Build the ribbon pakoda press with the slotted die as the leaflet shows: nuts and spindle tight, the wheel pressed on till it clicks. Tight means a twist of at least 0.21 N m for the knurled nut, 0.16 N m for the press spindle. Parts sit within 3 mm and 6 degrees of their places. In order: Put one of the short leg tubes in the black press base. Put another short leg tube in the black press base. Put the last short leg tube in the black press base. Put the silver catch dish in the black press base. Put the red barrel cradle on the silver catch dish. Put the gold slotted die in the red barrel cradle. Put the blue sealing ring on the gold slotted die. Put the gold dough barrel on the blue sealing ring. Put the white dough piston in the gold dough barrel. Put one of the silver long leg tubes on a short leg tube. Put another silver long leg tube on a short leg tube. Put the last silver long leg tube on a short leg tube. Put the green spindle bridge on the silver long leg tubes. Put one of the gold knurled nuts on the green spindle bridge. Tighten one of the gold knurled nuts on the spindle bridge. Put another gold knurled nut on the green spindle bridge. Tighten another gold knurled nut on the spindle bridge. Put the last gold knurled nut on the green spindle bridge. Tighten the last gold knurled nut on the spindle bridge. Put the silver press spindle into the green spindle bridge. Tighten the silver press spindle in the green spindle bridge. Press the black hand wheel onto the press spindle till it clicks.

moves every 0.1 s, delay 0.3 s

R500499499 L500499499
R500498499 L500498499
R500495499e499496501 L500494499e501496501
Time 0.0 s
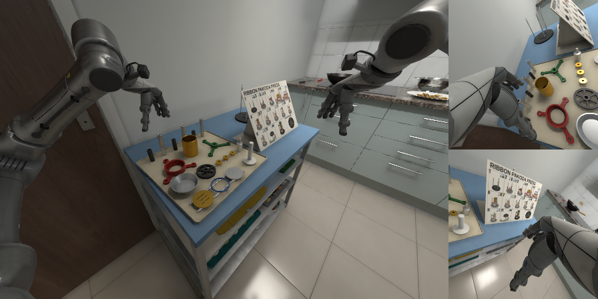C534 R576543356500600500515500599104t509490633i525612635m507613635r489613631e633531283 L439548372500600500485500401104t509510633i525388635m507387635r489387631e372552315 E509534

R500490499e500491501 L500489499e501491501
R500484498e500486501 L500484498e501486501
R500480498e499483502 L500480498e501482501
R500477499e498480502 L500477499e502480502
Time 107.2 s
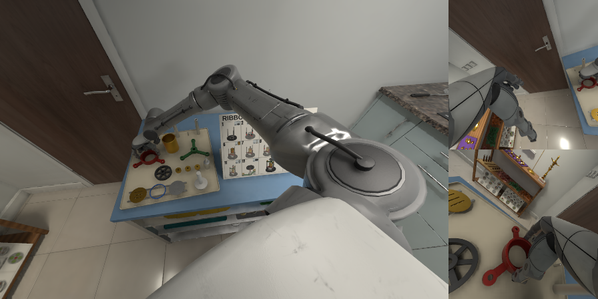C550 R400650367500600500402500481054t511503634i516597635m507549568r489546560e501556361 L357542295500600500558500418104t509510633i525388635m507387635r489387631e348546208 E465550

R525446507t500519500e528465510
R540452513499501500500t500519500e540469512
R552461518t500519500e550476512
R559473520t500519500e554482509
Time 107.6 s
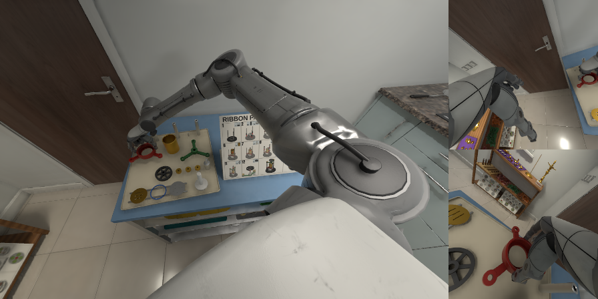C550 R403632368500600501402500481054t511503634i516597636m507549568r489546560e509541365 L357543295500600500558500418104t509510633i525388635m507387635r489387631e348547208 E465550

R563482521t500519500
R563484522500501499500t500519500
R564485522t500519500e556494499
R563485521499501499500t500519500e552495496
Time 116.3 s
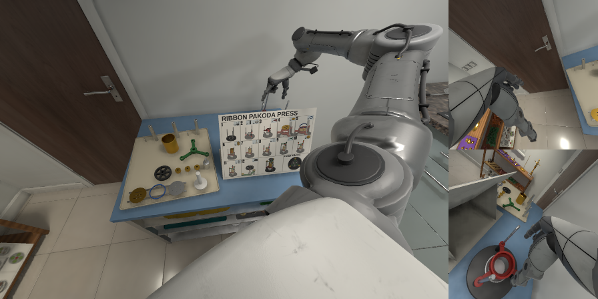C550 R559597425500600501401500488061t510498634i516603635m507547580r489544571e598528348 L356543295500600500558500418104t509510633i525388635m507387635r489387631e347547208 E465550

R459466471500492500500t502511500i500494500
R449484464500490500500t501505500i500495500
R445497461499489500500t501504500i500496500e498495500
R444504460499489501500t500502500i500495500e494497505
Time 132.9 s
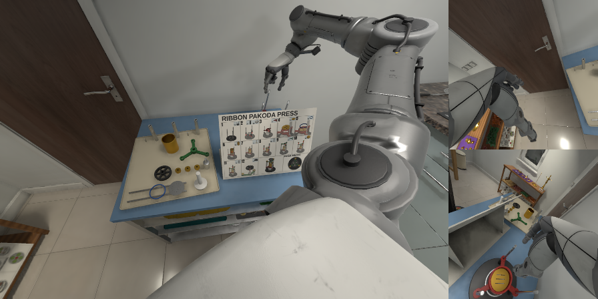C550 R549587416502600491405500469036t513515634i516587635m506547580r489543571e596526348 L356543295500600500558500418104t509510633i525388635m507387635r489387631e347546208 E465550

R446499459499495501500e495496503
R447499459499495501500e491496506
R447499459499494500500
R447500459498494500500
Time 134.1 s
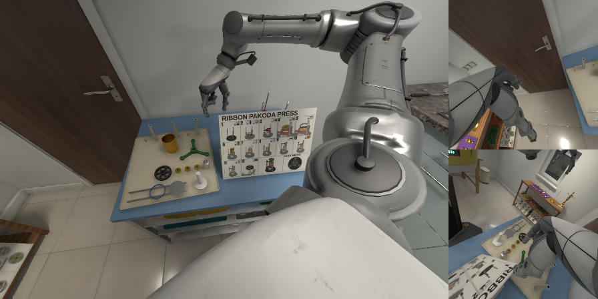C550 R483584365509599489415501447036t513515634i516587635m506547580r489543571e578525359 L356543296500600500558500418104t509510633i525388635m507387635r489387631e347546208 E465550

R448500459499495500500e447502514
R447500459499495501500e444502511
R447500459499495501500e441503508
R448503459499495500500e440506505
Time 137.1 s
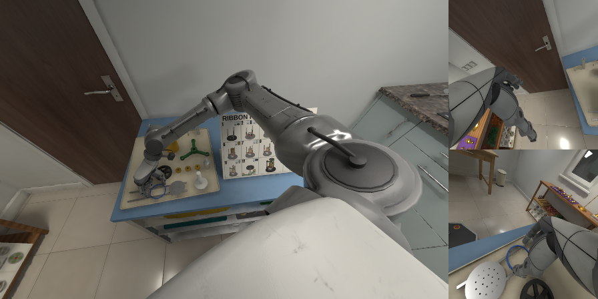C550 R425647320512598488428500430036t513515634i516587635m506547580r489543571e512562365 L357543295500600500558500418104t509510633i525388635m507387635r489387631e348546208 E465550

R502508498
R502507499
R501507500
R501506500
R502504499
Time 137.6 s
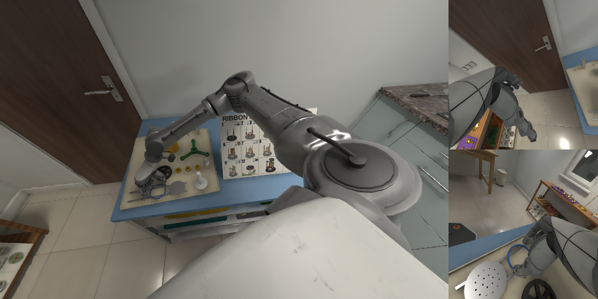C550 R425650320513598488428500430036t513515634i516587635m506547580r489543571e512563364 L357543295500600500558500418104t509510633i525388635m507387635r489387631e348546208 E465550

hold
R502501500
Rt500501500
Rt501504500
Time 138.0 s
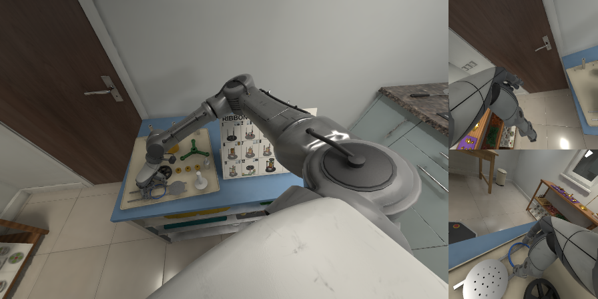C550 R424652320512599488428500430037t513514634i516587635m506547580r489543571e511565364 L357543295500600500558500418104t509510633i525388635m507387635r489387631e348546208 E465550

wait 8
Rt500502500i500496500m500500499
Rt500506499i500492499m500500497r500500497
R502500499t500508499i500491499m500500496
Rt501508499i501491499r500500497
Rt500507500i501493500m500500497r500500497
Rt500507500m500500497r500500497
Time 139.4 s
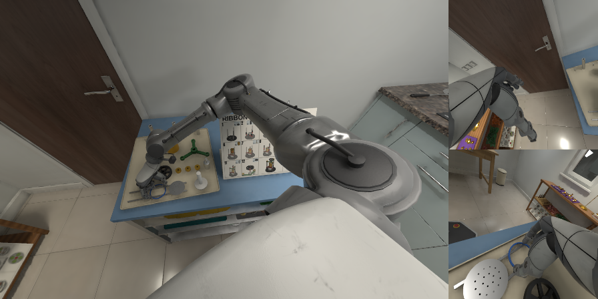C550 R424652320512599488428501430033t513517634i516585635m506547579r489543570e511564364 L356543295500600500558500418104t509510633i525388635m507387635r489387631e348546208 E465550

Rt500507499m501500497r500500497
Rt500507499m501500497r500501497
Rt500507499m500500497r500501497
R502499499
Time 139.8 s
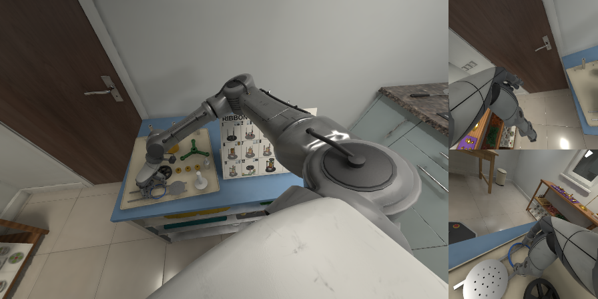C550 R424651320512599488428500430030t513518634i516583635m506547574r489543566e511564364 L357543295500600500558500418104t509510633i525388635m507387635r489387631e348546208 E465550

R502490499t500507499m500500497r500501497
R501478500
R501464500e502479504
R502454499t500507499m500501498r500502499e503470505
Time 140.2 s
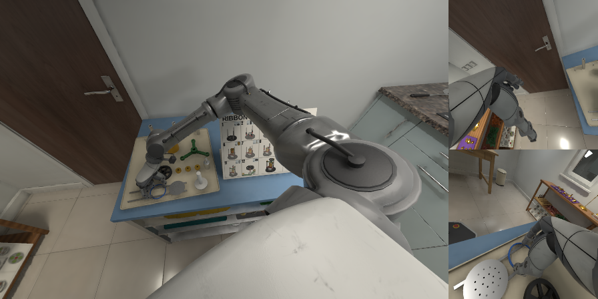C550 R425651320512598488428500430030t513518634i517583636m507547571r489544563e512564364 L357543295500600500558500418104t509510633i525388635m507387635r489387631e348546208 E465550

R501444499e505465505
R501437499e506465504
R501433500e507464502
R502432500e507466501
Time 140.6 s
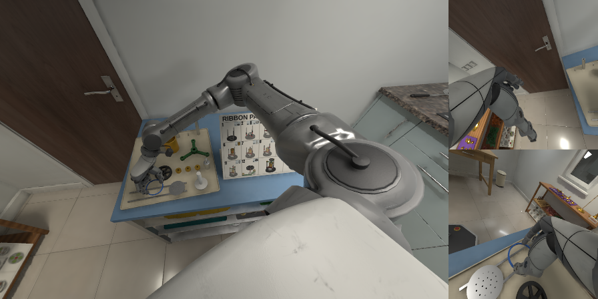C550 R425635320512599488428500430031t513519634i517583636m507548568r489546560e514551366 L357543295500600500558500418104t509510633i525388635m507387635r489387631e348546208 E465550

R503432501e509467500
R508436504499501500500e512467499
R521445515499503500500e527473501
R535455526499504499500e540478502
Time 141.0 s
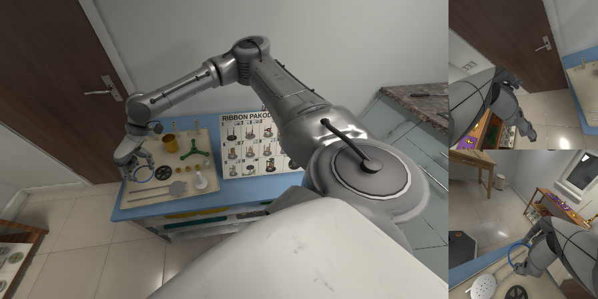C550 R425607320512599488428500430031t513519634i517583636m507548568r489547560e518536367 L357543295500600500558500418104t509510633i525388635m507387635r489387631e348547208 E465550

R547471534499504499500e552489503
R552484539499504499500e555496501
R554494540499505499500e556500498
R554498540500506499500e556500494
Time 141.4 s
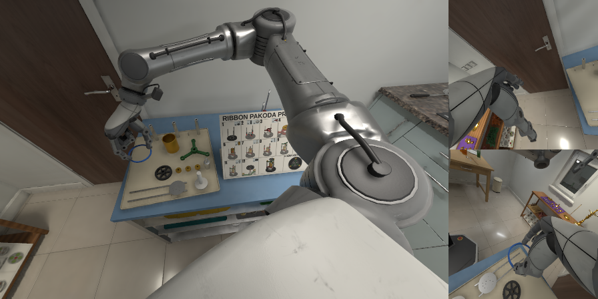C550 R435585328511599488425500434031t513519634i517583636m507548568r489547560e536525368 L357543295500600500558500418104t509510633i525388635m507387635r489387631e348546208 E465550

R555499541500507499500e554501491
R555499541500507499500e551501488
R555499541500507499500e546500486
R555499541500507499500e543500484
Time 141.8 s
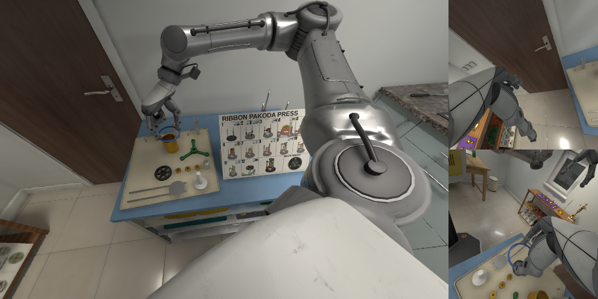C550 R457582344509599486420499440031t513519634i517583636m507548568r489547560e560524365 L356543295500600500558500418104t509510633i525388635m507387635r489387631e347546208 E465550

R554499540499507499500e537500484
R554499541500508499500e533498483
R554499541500508499500
R555499540500508499500
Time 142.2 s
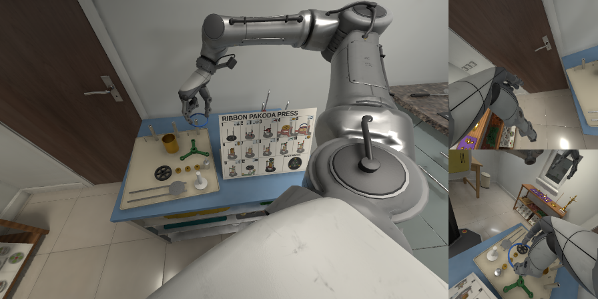C550 R479582362508599485414499449031t513519634i517583636m507548568r489547560e580524358 L356543295500600500558500418104t509510633i525388635m507387635r489387631e347546208 E465550

R555499540500507499500
R554499540500507499500
R554499540500507499500
R554499540500508498500e506499495
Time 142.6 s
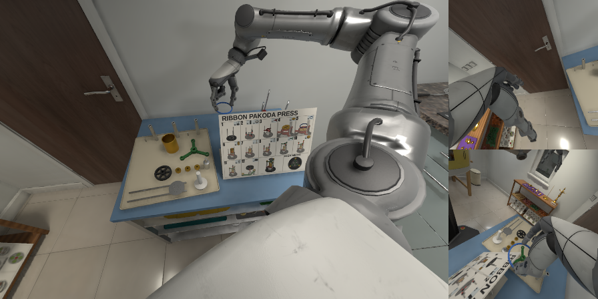C550 R502581379506598484409499459031t513519634i517583636m507548568r489547560e592523350 L356543295500600500558500418104t509510633i525388635m507387635r489387631e347546208 E465550

R554499540500507499500e502500498
R554498540501506499500e499504502
R555500540501506499500e494506507
R554503539500506499500
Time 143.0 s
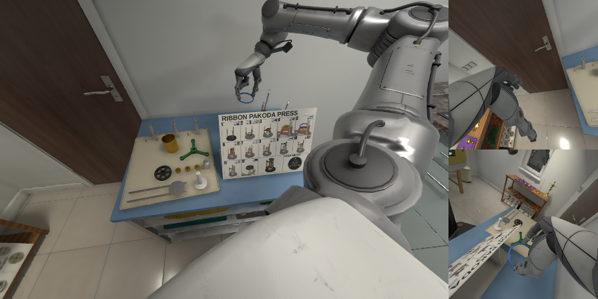C550 R524581397504598482405499470031t513519634i517583636m507548568r489547560e597523347 L356542296500600500558500418104t509510633i525388635m507387635r489387631e347546208 E465550

R551512537500505498500
R547524535501504498500
R535541525501504499500
R522555515500503499500
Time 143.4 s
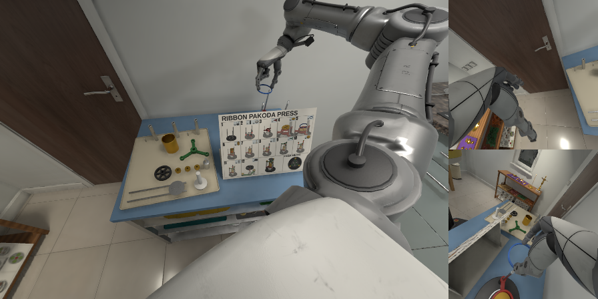C550 R547582414502598482402498478031t513519634i517583636m507548568r489547560e593527351 L356542296500600500558500418104t509510633i525388635m507387635r489387631e347546208 E465550

R511561506e484529513
R504561500e486527509 Le499501503
R501554498
R500544498
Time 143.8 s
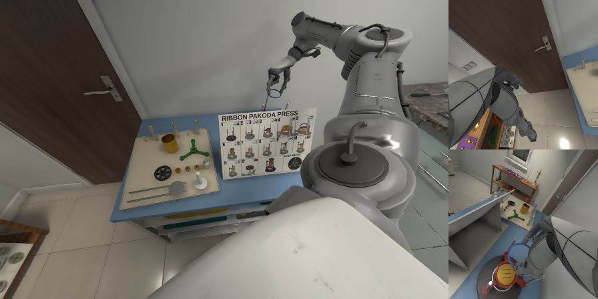C550 R560601424502598481401498483031t513519634i517583636m507548568r489547560e586538357 L356543295500600500558500418104t509510633i525388635m507387635r489387631e347546208 E465550

R500530498
R500520498
R500509498
R500502498
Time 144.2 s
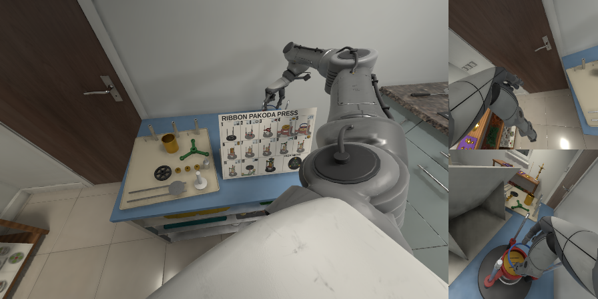C550 R560622424502598482401499483031t513519634i517583636m507548568r489547560e583548359 L356542295500600500558500418104t509510633i525388635m507387635r489387631e347546208 E465550

hold
hold
hold
hold
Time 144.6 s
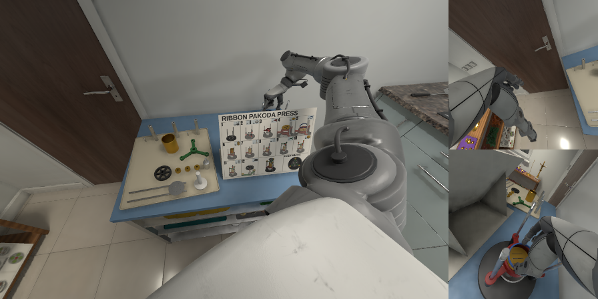C550 R560626424502598482402499483031t513519634i517583636m507548568r489547560e582550360 L356542295500600500558500418104t509510633i525388635m507387635r489387631e347546208 E465550

R499498498
R498498497
hold
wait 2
R500499498
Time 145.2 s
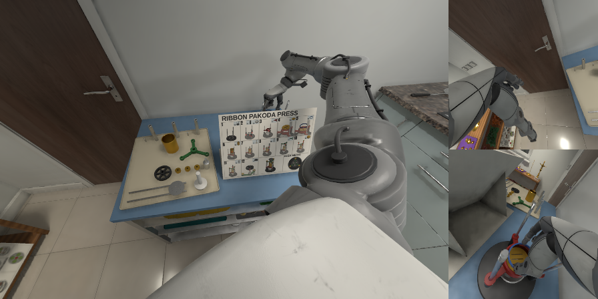C550 R560626424503598482401499483031t513519634i517583636m507548568r489547560e582549359 L356542295500600500558500418104t509510633i525388635m507387635r489387631e347546208 E465550

R499502498
R499504498
R499504499
R499504499
R499505498
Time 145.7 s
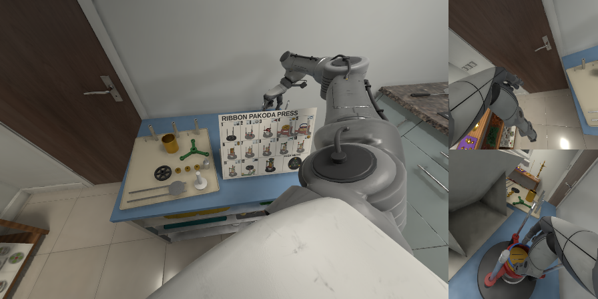C550 R560627424502598482401499483031t513519634i517583636m507548568r489547560e582550360 L356542295500600500558500418104t509510633i525388635m507387635r489387631e347546208 E465550

R500505498
R500504498
R500504498
R500504498
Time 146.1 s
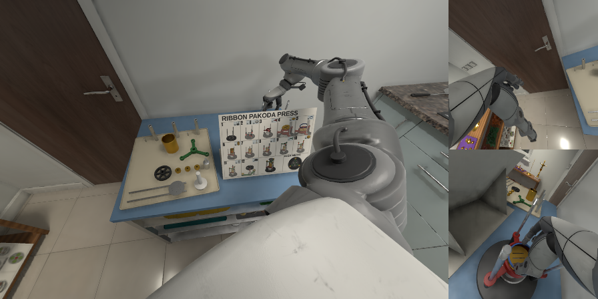C550 R560630424502598482401499483031t513519634i517583636m507548568r489547560e581552360 L356542295500600500558500418104t509510633i525388635m507387635r489387631e347546208 E465550

R500498498
hold
hold
hold
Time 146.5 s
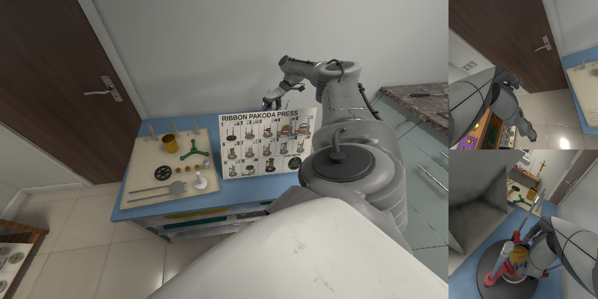C550 R560631424503598482401499483031t513519634i517583636m507548568r489547560e581553360 L356543295500600500558500418104t509510633i525388635m507387635r489387631e347547208 E465550

hold
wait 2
Rt500506499m500501500
R500498498t500504499i500495499m500500503r500499502
Rt500501500i500499500m500498507r500497507
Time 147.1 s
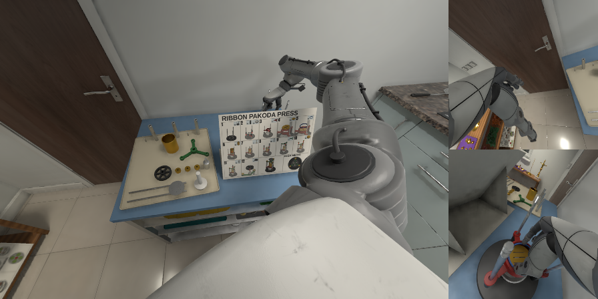C550 R560631424503598482401499483031t513519634i517583636m507548568r489547560e581553360 L356542295500600500558500418104t509510633i525388635m507387635r489387631e347546208 E465550

Rt500498500i500502500m500500509r500499508
R499497498m500500507r500497508
R499489498t500497501m500500506r500499505
R500479498
R500466498t500499500
R499454498t500499500i500502500
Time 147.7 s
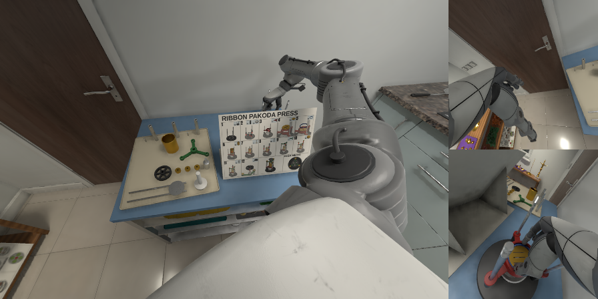C550 R560630424503598482401499483033t513517634i517584636m507548577r489544569e582551360 L356542295500600500558500418104t509510633i525388635m507387635r489387631e347546208 E465550

R496444498t499496500i499505500
R490440496t499492500i500509500e505471496
R473449491t499490500i500510500e506473492
R455464485501500501500t498489500i500511500e507478493
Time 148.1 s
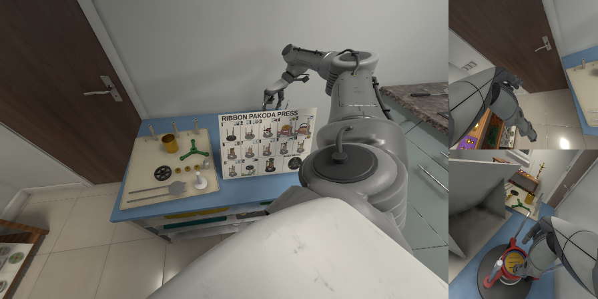C550 R560614424503598482401500483035t513515634i517586636m507547580r489544571e586542357 L356542295500600500558500418104t509510633i525388635m507387635r489387631e347546208 E465550

R444483481t499491500i500509500
R439496480502500501500
R437505480502500501500
R436508480502500501500e489502507
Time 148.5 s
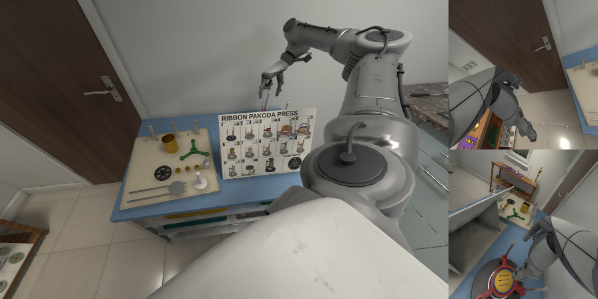C550 R546596420503599484402500483053t511503634i516598636m507547580r489544571e590532354 L356543295500600500558500418104t509510633i525388635m507387635r489387631e347547208 E465550

R436509479503500501500e485502510
R436509479503500502500e482502511
R437509479503500502500
R437509479503500501500
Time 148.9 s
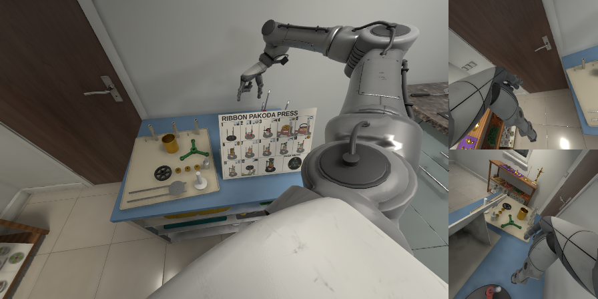C550 R519598412503599486402501482058t510500634i516602636m507547580r489544571e587531355 L356543295500600500558500418104t509510633i525388635m507387635r489387631e347546208 E465550

R437510479503500501500
R437510480503500502500e467505515
R437510480504499502500
R437509480
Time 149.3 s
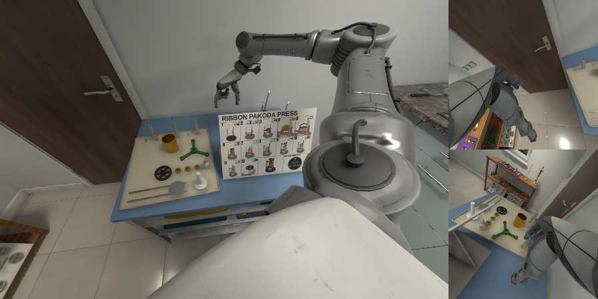C550 R493602404503599490402501482058t510500634i516602636m507547580r489544571e578533361 L356543295500600500558500418104t509510633i525388635m507387635r489387631e347547208 E465550

R437509479503500501500
R437510479503500501500e452507512
R437511480503500502500e449507510
R438512480503500502500e449508507
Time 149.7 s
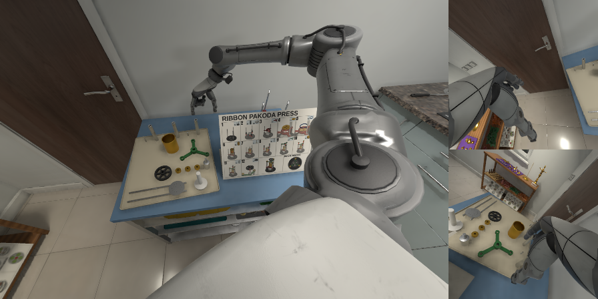C550 R466606396502600494402500482058t510500634i516602636m507547580r489544571e562535367 L356543295500600500558500418104t509510633i525388635m507387635r489387631e347547208 E465550

R442518481503500501500e447513505
R448525483503500501500e449516502
R463531487
R478533492
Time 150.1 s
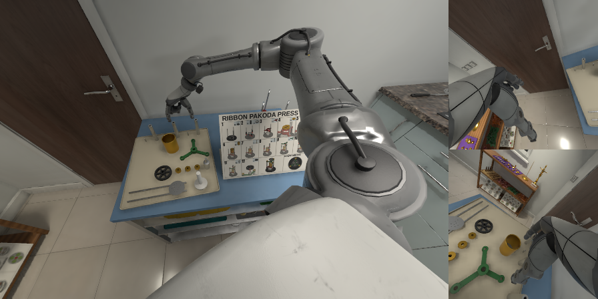C550 R440611388501600497402500481058t510500634i516602636m507547580r489544571e541538370 L357543295500600500558500418104t509510633i525388635m507387635r489387631e348546208 E465550

R491529496
R498521499501500501500
R501511499
R501503499501500501500
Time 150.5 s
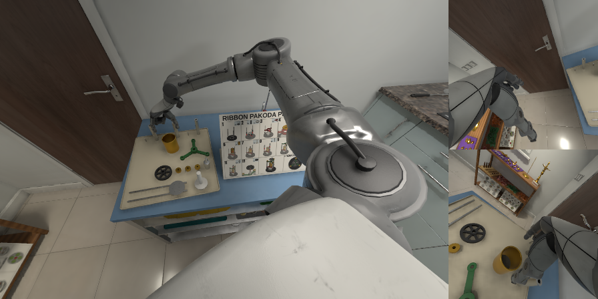C550 R426623383501600498402501481058t510500634i516602636m507547580r489544571e530545369 L357542295500600500558500418104t509510633i525388635m507387635r489387631e348546208 E465550

R501500499
hold
hold
hold
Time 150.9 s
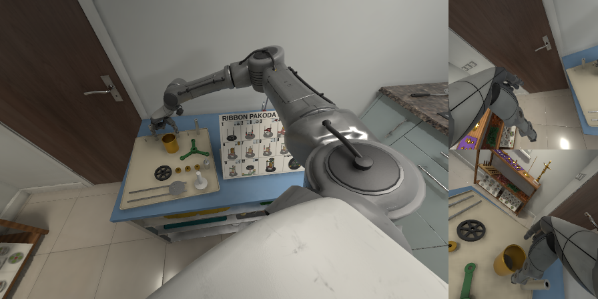C550 R425627383500600499402500481058t510500634i516602636m507547580r489544571e530547369 L357542295500600500558500418104t509510633i525388635m507387635r489387631e348546208 E465550

R502500500
R503500500
R503500500
hold
hold
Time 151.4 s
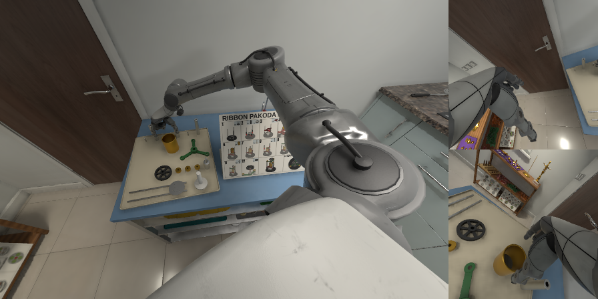C550 R425628384500600499402500481058t510500634i516602636m507547580r489544571e530547369 L357542295500600500558500418104t509510633i525388635m507387635r489387631e348546208 E465550

R501509498
R501518498
R501522498501500500500e491514499
R501520498e491511499
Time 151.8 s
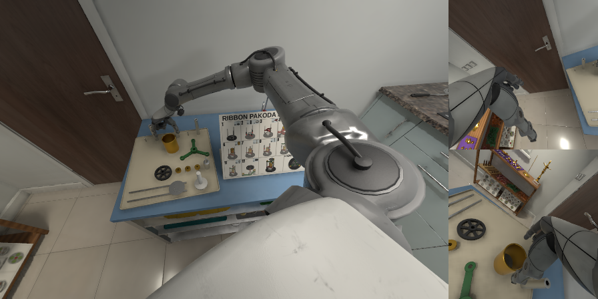C550 R426630384500600499402500481058t510500634i516602636m507547580r489544571e530548369 L357542295500600500558500418104t509510633i525388635m507387635r489387631e348546208 E465550

R501512498
hold
hold
Ri500499500
